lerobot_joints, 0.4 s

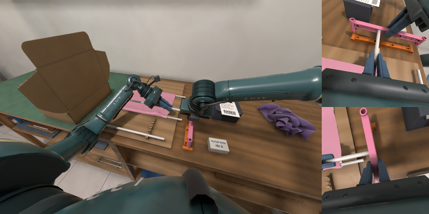R joints 107 19 -111 109 -105 71 94, 468 -28 69, 42 0 -91, 0 -100 0, 15. L joints 40 26 -25 89 -89 86 -56, 502 82 71, -1 -84 -54, -100 1 0, 9. Torso joints 256. Base. Head 15 42. Camera 110 22 431, 72 19 -67, 26 -97 0
{"right_j1.pos": 107.0, "right_j2.pos": 18.8, "right_j3.pos": -110.6, "right_j4.pos": 108.8, "right_j5.pos": -105.1, "right_j6.pos": 70.7, "right_j7.pos": 94.1, "right_grip.pos": 14, "left_j1.pos": 40.4, "left_j2.pos": 26.5, "left_j3.pos": -25.1, "left_j4.pos": 89.1, "left_j5.pos": -89.5, "left_j6.pos": 85.8, "left_j7.pos": -55.9, "left_grip.pos": 8, "t1.pos": 256.1, "forward.pos": 0.0, "left.pos": 0.0, "turn_left.pos": 0.0, "pan.pos": 15.0, "tilt.pos": 41.9}

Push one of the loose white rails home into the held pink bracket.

{"right_j1.pos": 106.9, "right_j2.pos": 18.7, "right_j3.pos": -110.6, "right_j4.pos": 108.8, "right_j5.pos": -105.1, "right_j6.pos": 70.7, "right_j7.pos": 94.1, "right_grip.pos": 0, "left_j1.pos": 39.8, "left_j2.pos": 26.3, "left_j3.pos": -24.9, "left_j4.pos": 89.3, "left_j5.pos": -89.3, "left_j6.pos": 85.1, "left_j7.pos": -55.8, "left_grip.pos": 0, "t1.pos": 256.1, "forward.pos": 0.0, "left.pos": 0.0, "turn_left.pos": 0.0, "pan.pos": 15.0, "tilt.pos": 41.9}
